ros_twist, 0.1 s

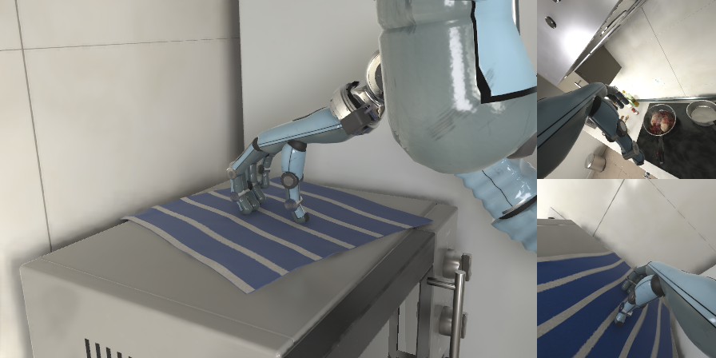R 330 -629 1291, 0 -1 -100, 70 -71 1, 63, tips 15 50 128, 25 129 127, 6 130 127, -11 130 122, -27 133 106. L 513 -17 1519, 0 0 -100, -100 0 0, 108, tips 16 -23 126, 25 -155 127, 7 -155 127, -11 -156 122, -28 -156 103. Camera 485 45 1523, -21 -94 -27, -98 22 -2

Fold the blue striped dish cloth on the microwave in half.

right_twist: {linear: {x: 0.027, y: 0.058, z: -0.001}, angular: {x: -0.01, y: 0.00, z: 0.52}}
right_gripper: {position: 0.064}
right_thumb: {thumb_x: 0.000, thumb_y: 0.000, thumb_z: 0.000}
right_index: {index_x: 0.000, index_y: 0.000, index_z: 0.000}
right_middle: {middle_x: 0.000, middle_y: 0.000, middle_z: 0.000}
right_ring: {ring_x: 0.000, ring_y: 0.000, ring_z: 0.000}
right_little: {little_x: 0.000, little_y: 0.000, little_z: 0.000}
left_twist: {linear: {x: 0.000, y: -0.004, z: 0.000}, angular: {x: 0.00, y: 0.00, z: 0.00}}
left_gripper: {position: 0.108}
left_thumb: {thumb_x: 0.000, thumb_y: 0.000, thumb_z: 0.000}
left_index: {index_x: 0.000, index_y: 0.000, index_z: 0.000}
left_middle: {middle_x: 0.000, middle_y: 0.000, middle_z: 0.000}
left_ring: {ring_x: 0.000, ring_y: 0.000, ring_z: 0.000}
left_little: {little_x: 0.000, little_y: 0.000, little_z: 0.000}
